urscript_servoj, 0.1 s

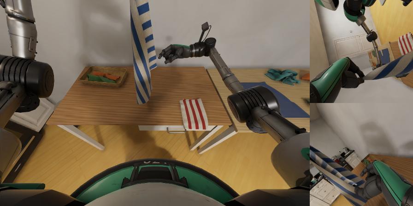R joints 59 17 -29 47 107 -81 0, 570 -45 1158, -55 78 -30, 81 58 0, 21, tips 15 22 125, 15 72 125, 6 44 74, -10 40 66, -21 39 59. L joints 77 23 -22 83 102 -92 -98, 510 54 1422, 61 -61 -50, 70 71 0, 0, tips 10 -43 124, 18 -49 125, 6 -45 63, -10 -43 56, -22 -42 51. Torso joints 387. Base. Head 0 52. Camera 82 0 1437, 60 0 -80, 0 -100 0
servoj([1.0224, 0.2913, -0.4993, 0.8252, 1.8729, -1.4204, -0.0003]) # right
rq_move(199) # right
set_thumb([0.015, 0.022, 0.125]) # right
set_index([0.015, 0.072, 0.125]) # right
set_middle([0.006, 0.044, 0.074]) # right
set_ring([-0.010, 0.040, 0.066]) # right
set_little([-0.021, 0.039, 0.059]) # right
servoj([1.3371, 0.3963, -0.3789, 1.4425, 1.7719, -1.6036, -1.7110]) # left
rq_move(255) # left
set_thumb([0.010, -0.043, 0.124]) # left
set_index([0.018, -0.049, 0.125]) # left
set_middle([0.006, -0.045, 0.063]) # left
set_ring([-0.010, -0.043, 0.056]) # left
set_little([-0.022, -0.042, 0.051]) # left
set_torso([0.387])
set_base([0.000, 0.000, 0.0000])
set_head([-0.0011, 0.9063])

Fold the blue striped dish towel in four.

servoj([1.0102, 0.2941, -0.4992, 0.8480, 1.8707, -1.4086, 0.0103]) # right
rq_move(198) # right
set_thumb([0.015, 0.022, 0.124]) # right
set_middle([0.007, 0.044, 0.074]) # right
set_little([-0.021, 0.040, 0.060]) # right
set_thumb([0.017, -0.062, 0.117]) # left
set_index([0.020, -0.032, 0.117]) # left
set_head([0.0004, 0.9052])
